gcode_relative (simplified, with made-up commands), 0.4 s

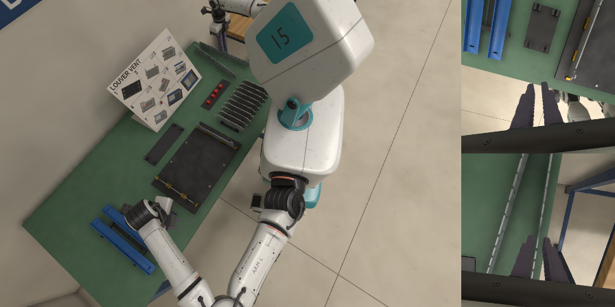R 493 -617 61, -1 0 -100, -32 -95 0, 18. L 400 370 153, 0 0 -100, 9 -100 0, 14. Base. Camera 133 359 929, 16 -36 -92, -97 -25 -7

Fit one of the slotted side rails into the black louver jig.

T1 G91 G1 X0.1 Y0.1 Z-4.4
